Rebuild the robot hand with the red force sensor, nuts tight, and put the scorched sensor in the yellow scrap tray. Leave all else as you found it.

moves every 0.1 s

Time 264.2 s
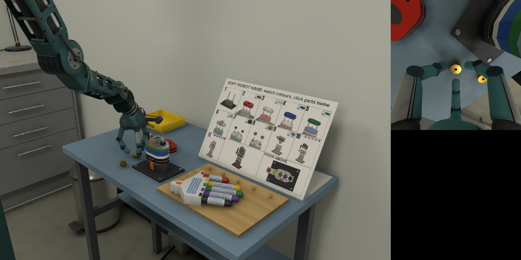C522 R445635546500600500441500419041t500471652i525514652m475514652e414541482

R500458499
R499450499
R500448499500501500500t500497500i502501500m497501500
R502451490500505500500t500491500i507504500m493504500
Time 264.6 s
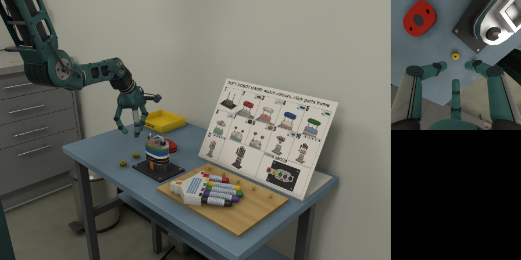C522 R445615546500600501440501420043t500470652i526515653m474515652e410545471

R505458477499511500500t500486500i512507500m488507500
R508472462499518501500t500484500i515509500m485508500
R510488452499522501500
R511498446499525500500
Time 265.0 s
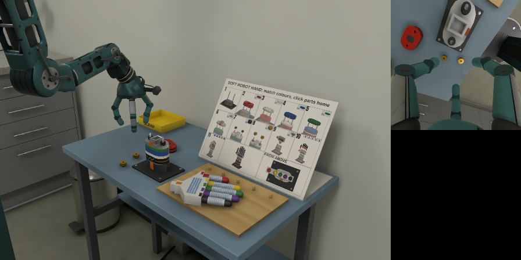C522 R448605529500600501422500438076t500453652i540523653m460523652e406548460

R512501446499526500500
R512501446499526500500
R511501446499525500500
R511501446499525499500
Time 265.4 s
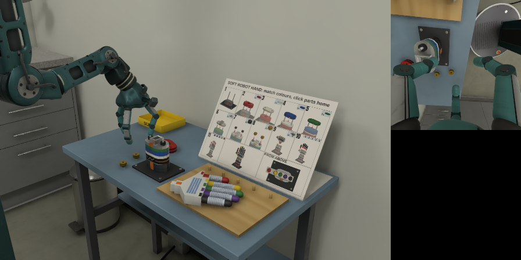C522 R452605510499600501406500465079t500452652i542524652m458524652e400549448

R511502446499525499500
R511502447499525500500
R512501447499525500500
R512501447499525499500
